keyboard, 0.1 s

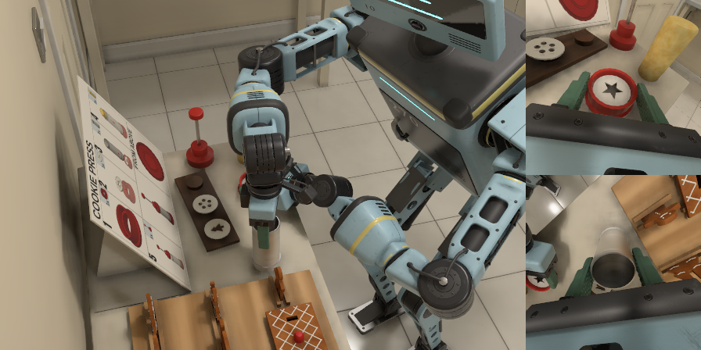R 0 1033 879, 2 100 0, -13 0 -99, 56. L -25 1109 1090, -77 37 51, 55 0 83, 68. Base. Camera 1135, 0 71 71, 100 1 0

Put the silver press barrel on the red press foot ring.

R> r6 w1 q1 x6 L> x10
